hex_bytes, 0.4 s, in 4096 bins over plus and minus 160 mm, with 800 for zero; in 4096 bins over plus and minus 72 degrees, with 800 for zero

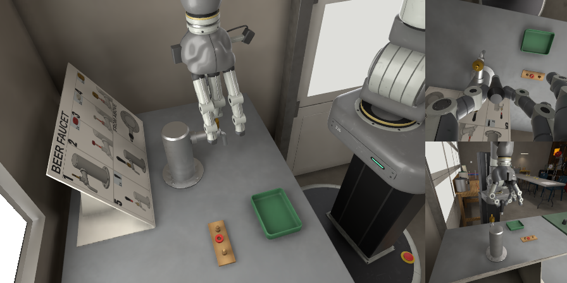R -30 410 533, 0 100 0, 35 0 -93, 20, tips 0 -23 174, 30 95 176, 0 20 177, -30 95 176. Camera 678, -4 70 71, 100 6 0

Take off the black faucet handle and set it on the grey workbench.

783974BFD7F6801C73F72800800800800800800800800800800800800
